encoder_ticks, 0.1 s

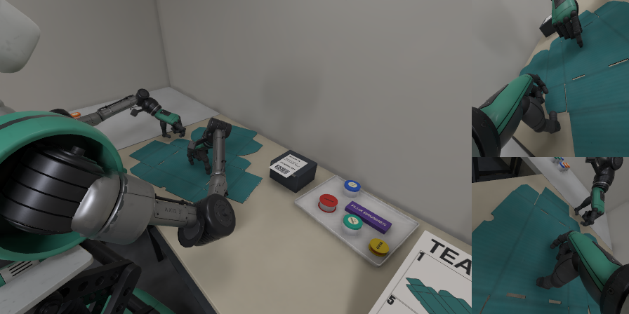R joints 48 21 -38 83 66 -78 -47, 533 -46 16, 1 1 -100, 18 98 1, 52, tips 16 0 124, 15 90 125, 6 44 75, -10 40 67, -21 39 59. L joints 60 19 -24 46 75 -78 -74, 642 172 21, 5 -16 -99, -30 94 -16, 27, tips 16 -18 107, 16 -76 107, 6 -44 74, -10 -40 66, -21 -39 60. Torso joints 221. Base. Camera -36 -558 576, 70 43 -57, 51 -86 -2
2589,2292,1619,2996,2798,1166,1511,52,16,0,124,15,90,125,6,44,75,-10,40,67,-21,39,59,2734,2268,1774,2572,2899,1164,1211,27,16,-18,107,16,-76,107,6,-44,74,-10,-40,66,-21,-39,60,221,0,0,2048

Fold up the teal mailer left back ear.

2583,2288,1613,2975,2791,1176,1499,52,15,2,124,15,93,126,6,44,75,-10,40,67,-21,39,59,2745,2263,1774,2551,2898,1166,1199,27,16,-18,107,16,-76,107,6,-44,73,-10,-40,66,-21,-39,60,220,0,0,2048
